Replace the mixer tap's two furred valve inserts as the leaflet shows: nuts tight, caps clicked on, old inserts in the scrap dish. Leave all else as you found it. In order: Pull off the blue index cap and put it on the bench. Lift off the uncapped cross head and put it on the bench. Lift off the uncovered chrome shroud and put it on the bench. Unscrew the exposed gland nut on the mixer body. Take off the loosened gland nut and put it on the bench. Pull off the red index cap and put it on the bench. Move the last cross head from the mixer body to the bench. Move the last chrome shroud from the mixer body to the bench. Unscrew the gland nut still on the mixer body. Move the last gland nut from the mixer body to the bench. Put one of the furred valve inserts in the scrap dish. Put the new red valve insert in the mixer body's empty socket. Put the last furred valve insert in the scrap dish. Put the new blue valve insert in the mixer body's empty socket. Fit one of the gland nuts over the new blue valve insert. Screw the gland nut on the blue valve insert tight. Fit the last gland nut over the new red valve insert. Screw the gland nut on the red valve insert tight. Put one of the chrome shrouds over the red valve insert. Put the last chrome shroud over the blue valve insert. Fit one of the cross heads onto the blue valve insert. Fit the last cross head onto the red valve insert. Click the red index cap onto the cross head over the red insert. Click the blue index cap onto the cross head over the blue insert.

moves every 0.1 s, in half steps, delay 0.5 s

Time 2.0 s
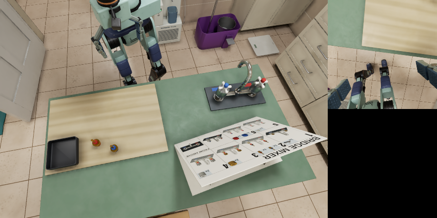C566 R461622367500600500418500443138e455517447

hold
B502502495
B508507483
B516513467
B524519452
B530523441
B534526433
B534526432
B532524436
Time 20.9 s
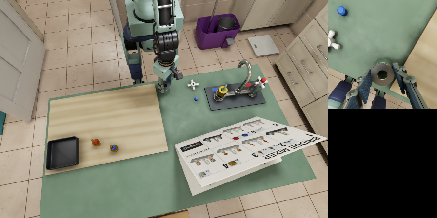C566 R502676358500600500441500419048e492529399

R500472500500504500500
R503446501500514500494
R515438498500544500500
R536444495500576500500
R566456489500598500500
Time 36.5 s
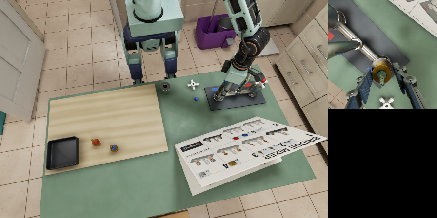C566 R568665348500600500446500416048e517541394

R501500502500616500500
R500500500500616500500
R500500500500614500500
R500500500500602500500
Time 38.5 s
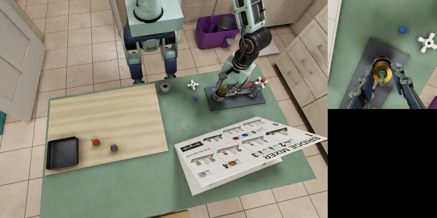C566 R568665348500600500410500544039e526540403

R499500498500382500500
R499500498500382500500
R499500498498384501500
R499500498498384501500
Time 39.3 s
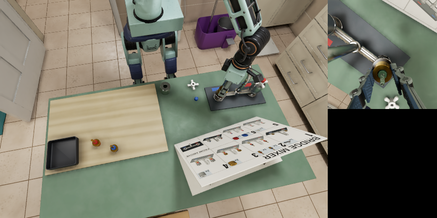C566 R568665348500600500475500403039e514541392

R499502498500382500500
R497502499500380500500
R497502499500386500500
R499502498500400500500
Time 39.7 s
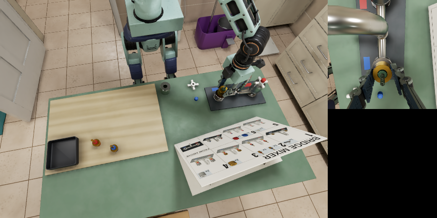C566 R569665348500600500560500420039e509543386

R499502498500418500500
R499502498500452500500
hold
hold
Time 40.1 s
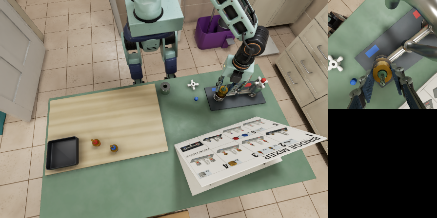C566 R569665348500600500600500496039e503546381

R499502498500500500514
R499502498500502500509
R498502501500502500500
R499500503
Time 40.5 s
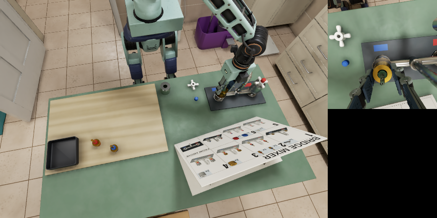C566 R569665348500600500594500534039e500548378

hold
R500500500500522500500
R500500500500554500500
R501500502500584500500
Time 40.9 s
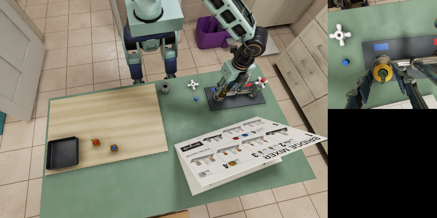C566 R568665348500600500594500533048e500548378

R501500502500602500500
R500500500500608500500
R502498499500612500500
R500500500500612500500
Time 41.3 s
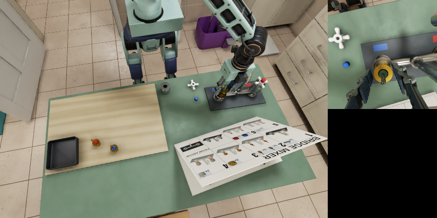C566 R568665348500600500599500515048e501547379

R500500500500612500500
R500500500500612500500
R500500500500612500500
R500500500500612500500
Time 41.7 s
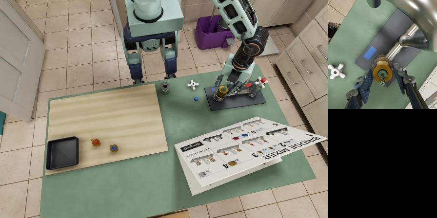C566 R568665348500600500579500439048e507544385

R500500500500612500500
R500500500500612500500
R500498500500612500500
R500498500500612500500
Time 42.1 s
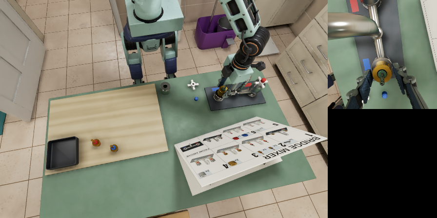C566 R568665348500600500506500400048e512541390

R500500500500612500500
R500502500500612500500
R501500502500612500500
R501500502500614500500
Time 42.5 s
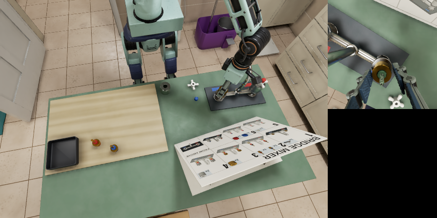C566 R568665348500600500429500430048e518540395

R500500500500612500500
R500500500500602500500
R500500500500590500480
R500500500500562500500
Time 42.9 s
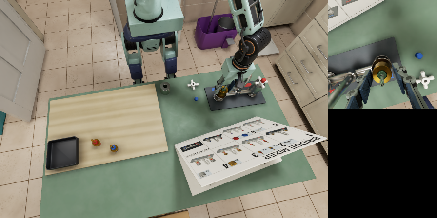C566 R568665348500600500400500508048e523540400

R500500500500526500500
hold
hold
R500500500500478500500
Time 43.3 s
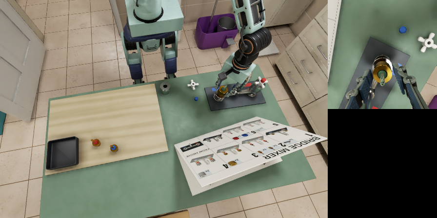C566 R568665348500600500435500576045e528541405

R500500500500446500500
R500500500500418500500
R500500500500398500500
R500500500500388500500
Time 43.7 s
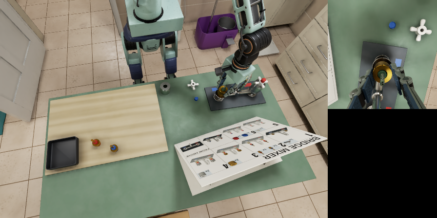C566 R568665348500600500444500583039e529541406

R500500500500388500500
R500500500500386500500
R500500500500388500500
R499500498500388500500
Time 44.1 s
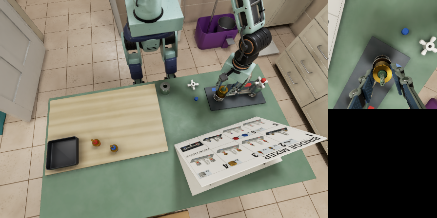C566 R568665348500600500408500540039e526540402

R499500498500388500500
R497500499500388500500
R497500499500388500500
R497500499498388501500
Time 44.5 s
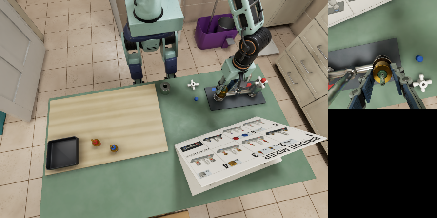C566 R568665348500600500410500456039e520540397

R497500499498388501500
R497500499500388500500
R497500499500388500500
R497500499498390501500
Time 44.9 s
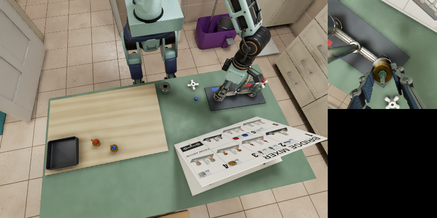C566 R569665348500600500474500403039e514541392

R497500499498390501500
R497500499500386500500
R499498498500386500500
R499494498500394500500
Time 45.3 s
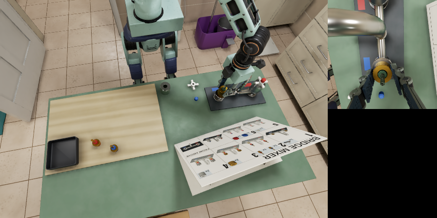C566 R569665348500600500556500417039e509543387

R499492498500410500500
R499494498500438500500
R499496498500472500500
R498498501
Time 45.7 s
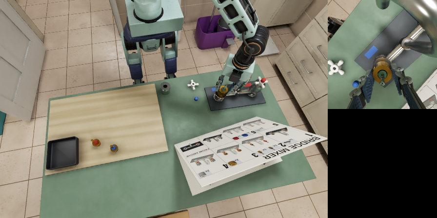C566 R569665348500600500599500487039e503545381

hold
hold
R500496500
R500476500
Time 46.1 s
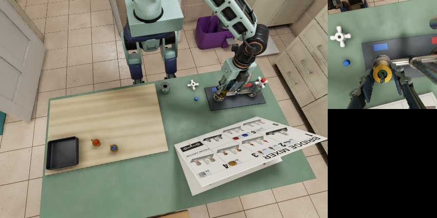C566 R568663348500600500594500533039e500547378

R500448500500502500500
R500422500500510500500
R498412501500520500500
R489434504500542500500
R475470505501566502500
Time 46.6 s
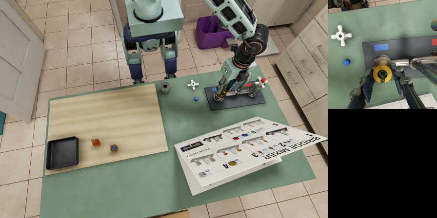C566 R568663348500600500594500533039e499546379

R453508507503586501500
R433532509502596499500
R420544510500602500500
R417546512500606500500
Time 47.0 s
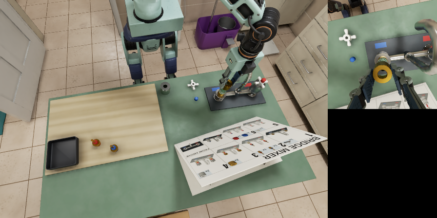C566 R568646348501600499597500522039e496539386

R418548513500608500500
R419548512500606500500
R419548512501608502500
R421546511501606502500
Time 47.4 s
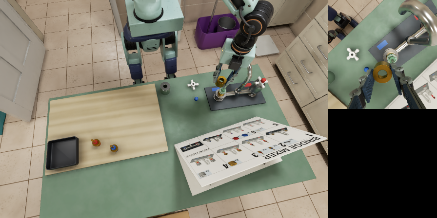C566 R556649350500600500591500458039e494533393

R423548510500604500500
R432550510500598500500
R457558506500578500500
R483562503501554502500
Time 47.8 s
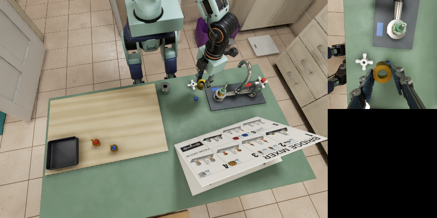C566 R538660352501600500531500405039e492530398

R496548500501528502500
R500528500500508500514
R500512500499500498512
hold
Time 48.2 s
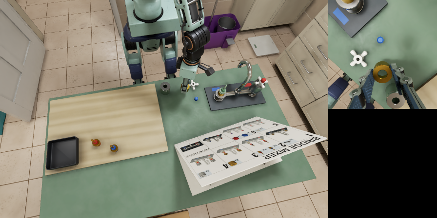C566 R523671354501600500457500410039e494531397

hold
hold
hold
R500472500
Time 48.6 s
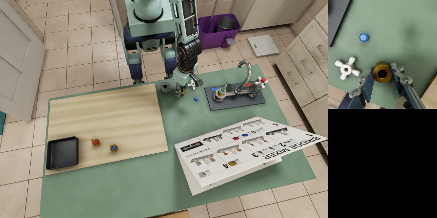C566 R522680355500600501441501419045e497535392

R504444500500500500481
R520432495
R540436486
R571438475501500502500
R593440469
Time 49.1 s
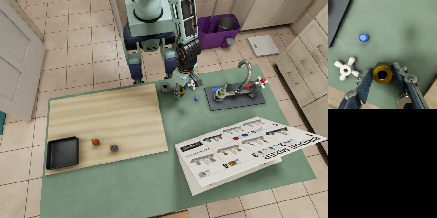C566 R522680355501600500442501419051e496533393

R606440463
R608442462
R609450464
R612460462
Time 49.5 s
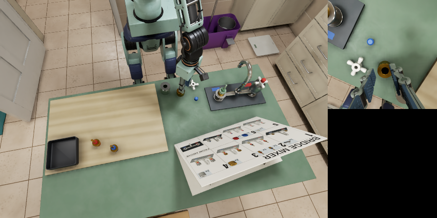C566 R528665352501600500441500419032e496529400

R616478460
R619490458
R618498461
R621498469
